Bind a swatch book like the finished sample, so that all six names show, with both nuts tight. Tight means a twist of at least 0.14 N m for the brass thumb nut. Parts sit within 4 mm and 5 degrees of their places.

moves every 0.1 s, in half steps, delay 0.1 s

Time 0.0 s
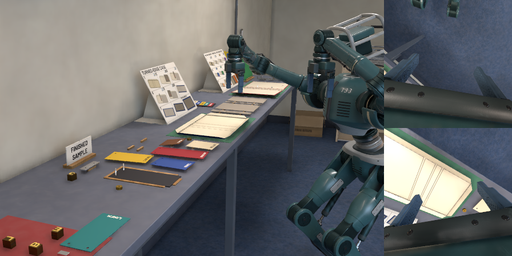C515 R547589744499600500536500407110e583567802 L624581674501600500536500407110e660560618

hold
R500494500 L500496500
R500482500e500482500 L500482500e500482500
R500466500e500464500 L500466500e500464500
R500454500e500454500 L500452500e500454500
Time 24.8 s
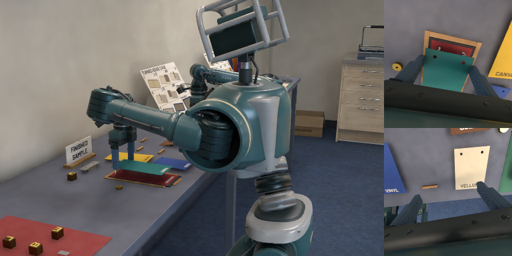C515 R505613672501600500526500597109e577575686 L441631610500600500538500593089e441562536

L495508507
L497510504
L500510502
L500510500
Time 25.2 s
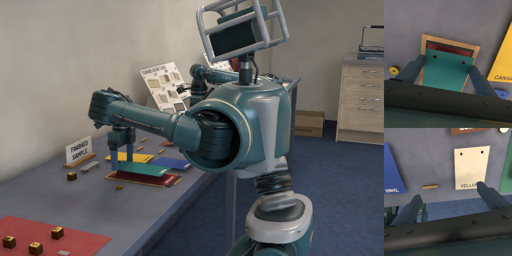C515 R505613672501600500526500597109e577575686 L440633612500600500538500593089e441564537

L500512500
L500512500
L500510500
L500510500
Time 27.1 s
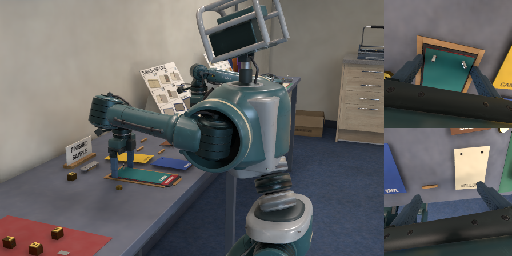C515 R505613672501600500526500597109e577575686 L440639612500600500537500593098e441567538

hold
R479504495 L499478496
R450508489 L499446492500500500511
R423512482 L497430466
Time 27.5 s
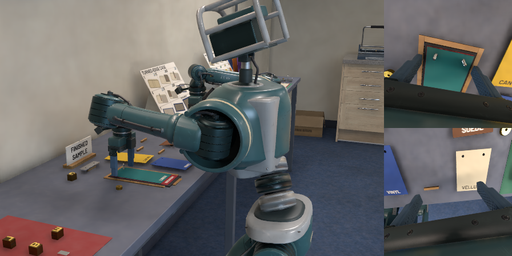C515 R502614671501600500526500597109e576574686 L440635611500600500537500593098e441566537

R402516479 L499432430
R392518474 L497452400500500498500
R387518473 L497472385
R388518475e386462489 L496486379
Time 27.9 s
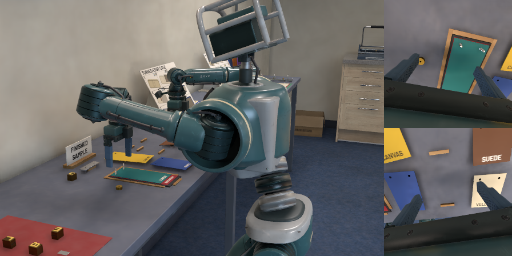C515 R481617666501600500526500597109e555564689 L440623595500600501538499593109e438557523

R390518474 L498490377
R390516474 L498490377
R390516476 L498490379
R388518475 L496490379
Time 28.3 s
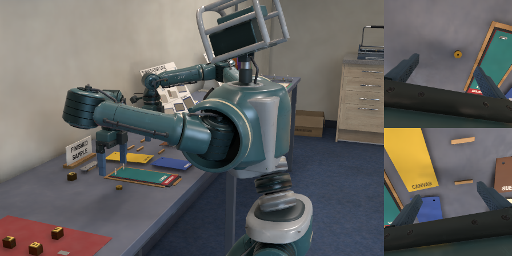C515 R457621660502600499526500597109e531558685 L439620569500600501538499593109e437555497

R390520474 L496492377e536504376
R394520476 L495492376
R402520479 L497490375498500498500
R421518482 L497490375
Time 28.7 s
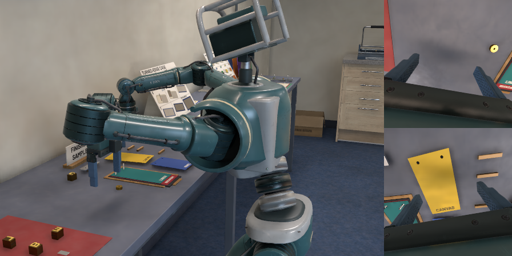C515 R434625655501600499526500597109e508560675 L438618543499600501538499593109e444556471

R442516488 L496492377
R465510495 L498492377
L498490377
L496490381
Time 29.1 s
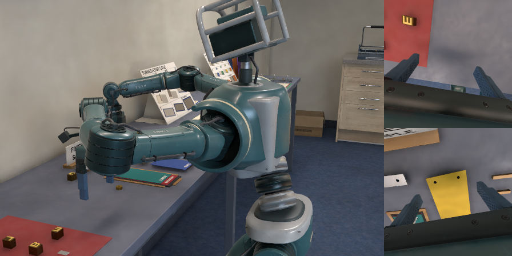C515 R423628652501600499526500597109e497564666 L437616517500600501538499593109e460564448

L495492390
L498496409498500498500
R500500500 L497496432
L498496458
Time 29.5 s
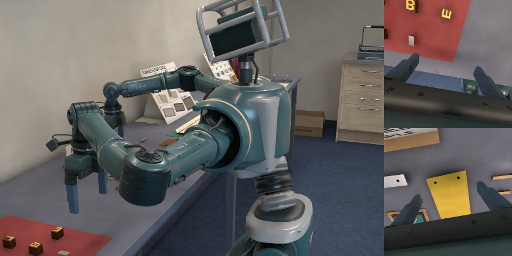C515 R423628652501600500526500597109e497564666 L437614496500600501538499593109e478573435

L500498482
hold
hold
R500522500500500500491
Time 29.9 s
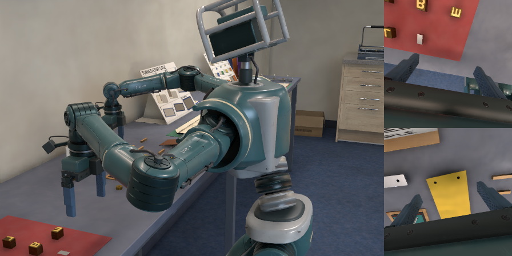C515 R423628652501600500526500597109e497564666 L437613492500600500538500593109e482575433

R500542500500502502500
R500546502
R502536502
R500524500
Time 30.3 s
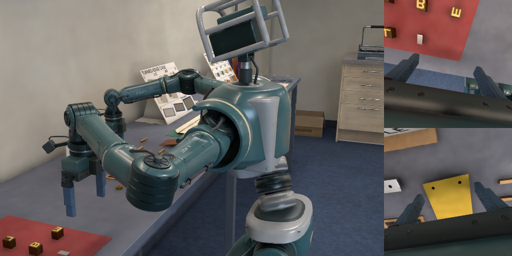C515 R423635652500600500527500596100e497567666 L437613492500600500538500593109e482575434

R500512498
R500504500
hold
R500500500
R500500500502500500477
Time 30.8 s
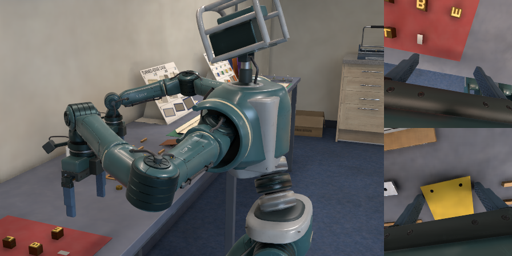C515 R424638652500600500527500596100e496568666 L437613492500600500538500593109e482575434

hold
hold
hold
hold
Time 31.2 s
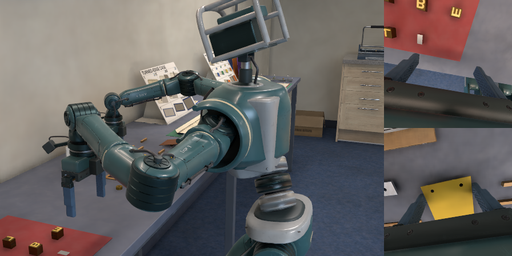C515 R424638652500600500527500596089e496568666 L437613492500600500538500593109e482575434

hold
R499472496e500482498
R503444490e504468499
R515436462498502500500e508462503
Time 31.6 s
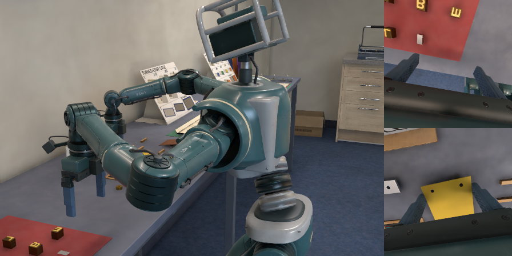C515 R423634652500600501527500596089e496567666 L437613492500600500538500593109e482575434

R527446432498504498500e510460501
R535466413500506498500
R538486404500506498500
R539500400500506498500
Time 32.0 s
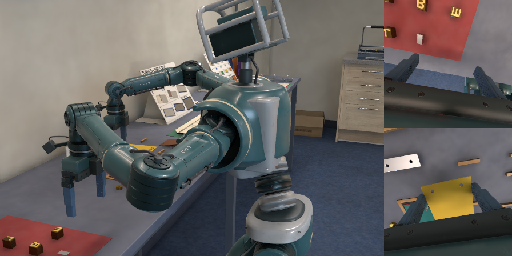C515 R430624637500600500530500595089e498559666 L437613492500600500538500593109e481575434

R537510402500508498500
R536518410
R532524421498504500500
R524524438498504500500
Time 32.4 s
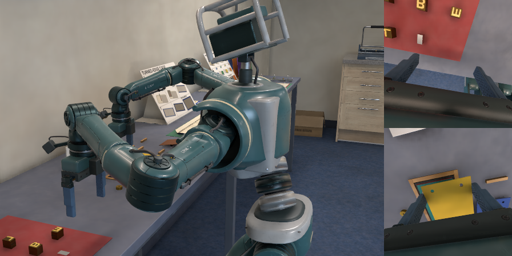C515 R438627617501600500534499594089e496556663 L437613492500600500538500593109e481575434

R516520457
R509512479500502500500
hold
hold
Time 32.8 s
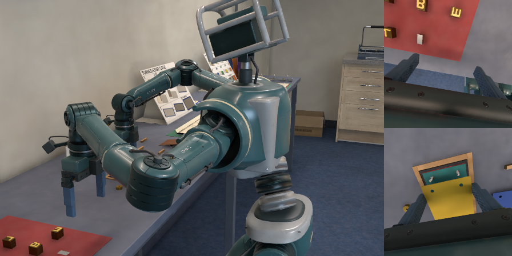C515 R442631609501600500536500593089e494557660 L437613492500600500538500593109e481575434

hold
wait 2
R496502501
R492502503500500498500
R490504503
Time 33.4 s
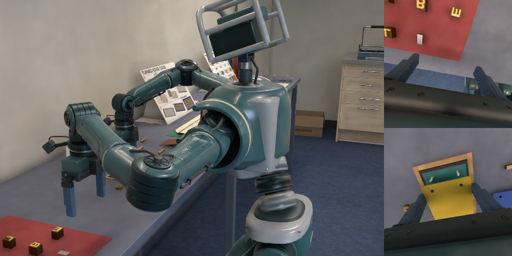C515 R441631609501600500536500593089e493557660 L437613492500600500538500593109e481575434

R490504503
R491504505
R491504505
R490504503
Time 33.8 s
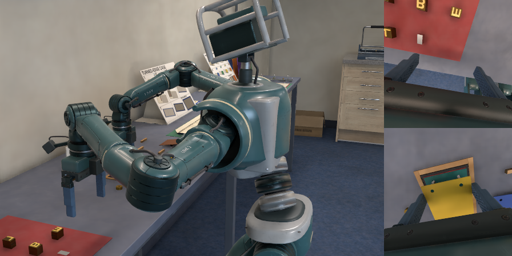C515 R439632610502600500536500593089e493558659 L437613492500600500538500593109e481575434

R492508503
R496510501500498500500
R500512500
R500510500
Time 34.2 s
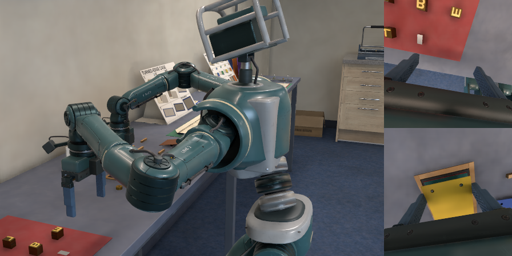C515 R438633610502600500536500593089e492560659 L437613492500600500538500593109e481575434

R500512500
R500512500
R500512500
R500510500
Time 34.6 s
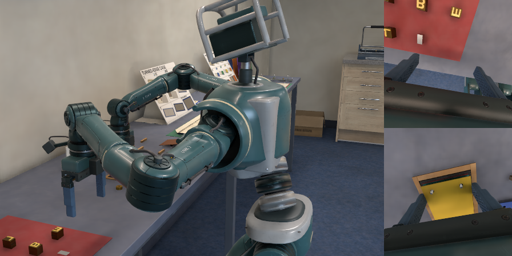C515 R438636610502600500535500593089e491561659 L437613492500600500538500593109e481575434

R500512500
R500512500
R500510500
R500500500
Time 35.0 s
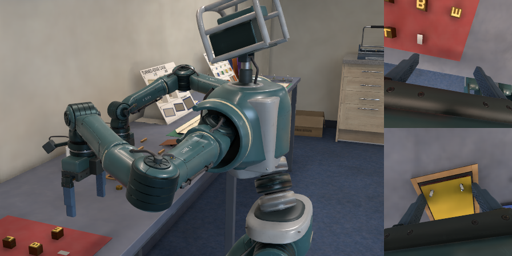C515 R438638610501600499535500594089e491562659 L437613492500600500538500593109e481575434

hold
hold
hold
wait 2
R500500500500500500514
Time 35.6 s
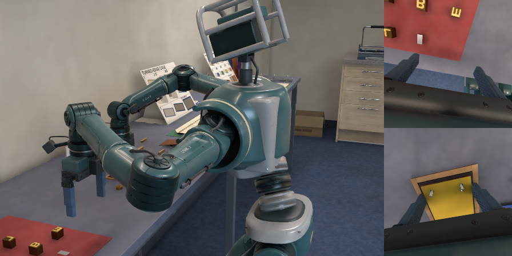C515 R438638610501600500535500594089e491562659 L437613492500600500538500593109e481575434

R500500500502500500509
hold
hold
R502482502
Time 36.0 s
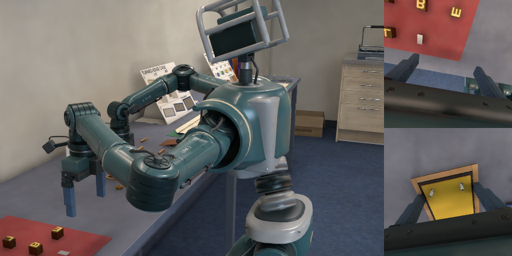C515 R438638610502600500535499594098e491562658 L437613492500600500538500593109e481575434

R504452503
R522436517498502500511
R554440541
R577460562500502500500
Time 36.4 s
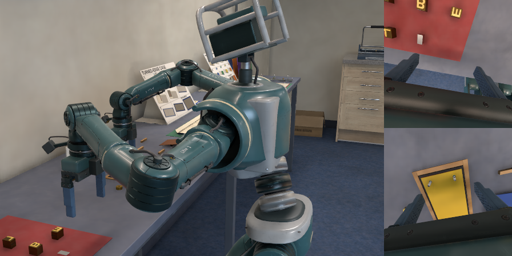C515 R441628613501600500536500593104e494558661 L437613492500600500538500593109e481575434

R588484571500504502500
R590502571
R586512569500504500500
R572514557e580504542
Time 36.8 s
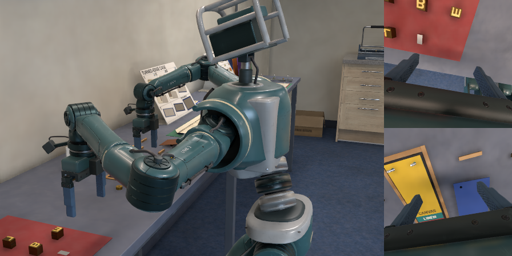C515 R460625628500600500538500592109e512555676 L437613492500600500538500593109e482575434

R554514543502502500500e560508528
R536512527e539508517
hold
hold
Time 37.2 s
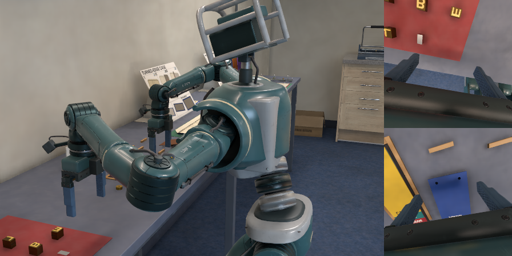C515 R470627637499600500540500592109e526557683 L437613492500600500538500593109e482575434

hold
hold
R502524500500502500491
R504546499
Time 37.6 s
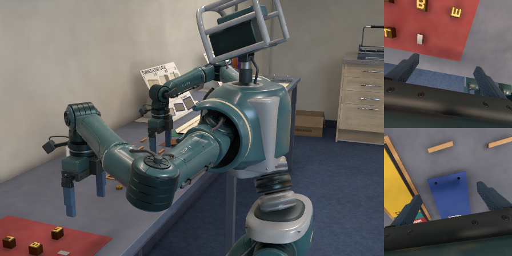C515 R470628636500600501540500592109e527557683 L437613492500600500538500593109e482575434

R504550499
R502540500
R500524500
R500510502
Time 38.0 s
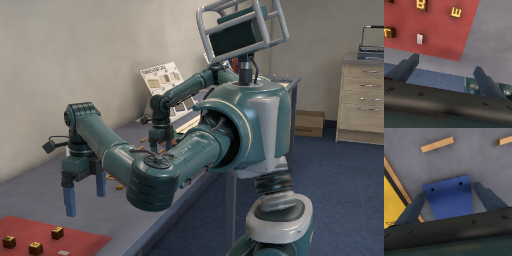C515 R470637636500600500540500592100e525561684 L437613492500600500538500593109e482575434

R500504500
hold
hold
R500500500500500500477
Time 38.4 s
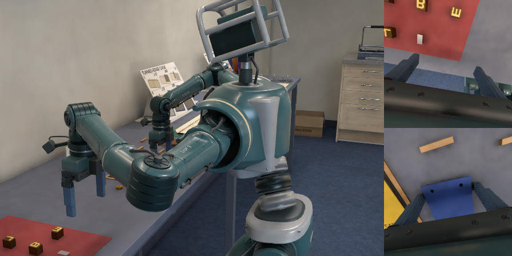C515 R470638636500600500540500592100e525561684 L437613492500600500538500593109e482575434

hold
hold
hold
hold
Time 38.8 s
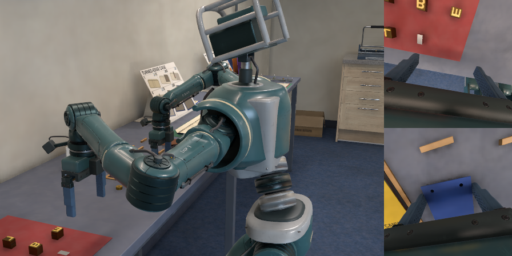C515 R470638636500600500540500592089e525561684 L437613492500600500538500593109e482575434

hold
R498468498
R491438491
R467432468
R440444445500498500500e434460460
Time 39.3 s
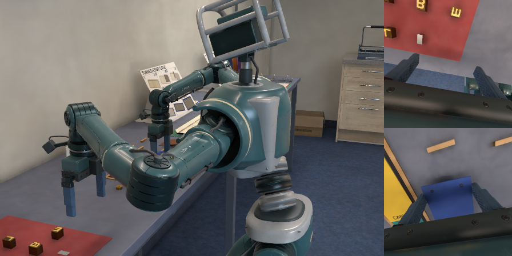C515 R469630635499600500540500591089e525559683 L437613492500600500538500593109e481575434

R424470429500496498500
R417494422500496500500
R421516424500496500500
R428526433
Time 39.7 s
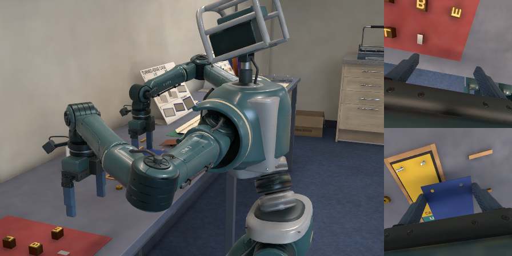C515 R453625619501600501538499593089e507554672 L437613492500600500538500593109e481575434

R445528449498498502500
R461524465
R481514482
hold
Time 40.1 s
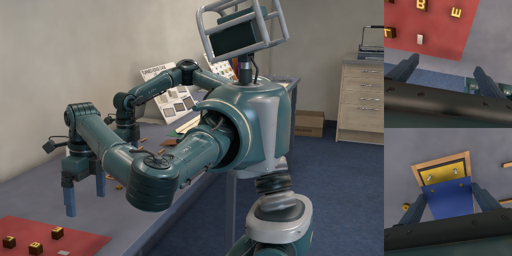C515 R442630609500600500537500593089e494557661 L437613492500600500538500593109e481575434

R500500500500500500500
hold
R498500500
R496502503
R493504505
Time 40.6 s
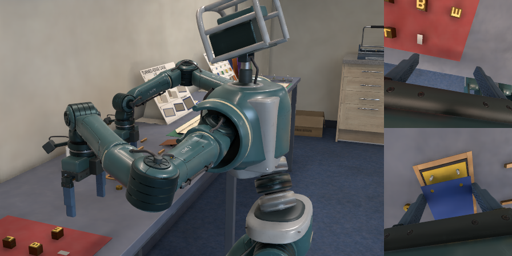C515 R442630609500600500537500593089e494558660 L437613492500600500538500593109e481575434

R491506505
R490506503
R490506503
R491506505
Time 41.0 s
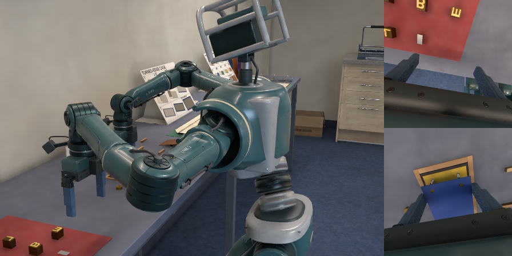C515 R440631609500600500537500593089e493559660 L437613492500600500538500593109e481575434

R491504505
R492506503
R496508501
R500510500
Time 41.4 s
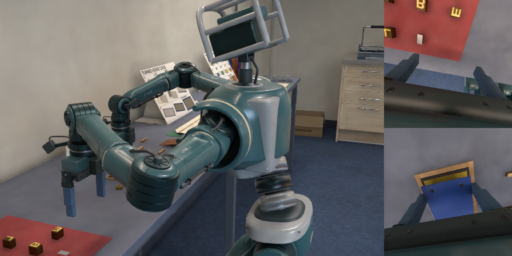C515 R438632610500600500537500593089e492560659 L437613492500600500538500593109e481575434

R500512500
R500512500
R500512500
R500512500
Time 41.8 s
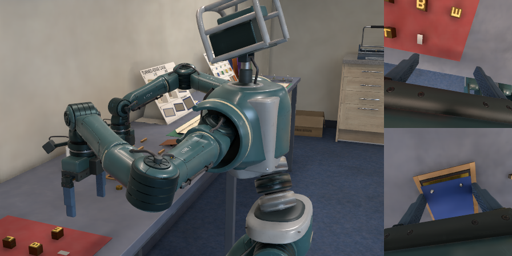C515 R438635610500600500537500593089e492561659 L437613492500600500538500593109e481575434

R500510500
R500510500
R500510500
R500500500
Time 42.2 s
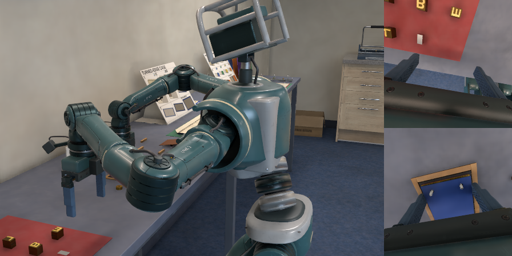C515 R438637610500600500537500593089e492562659 L437613492500600500538500593109e481575434

hold
hold
hold
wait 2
R500500500500500500514
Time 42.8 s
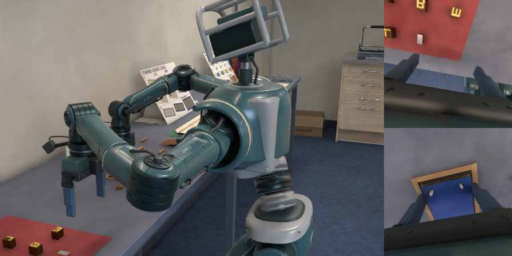C515 R438637610500600500537500593089e492562659 L437613492500600500538500593109e481575434

R500500500500498498509
hold
R500500500500500500500
hold
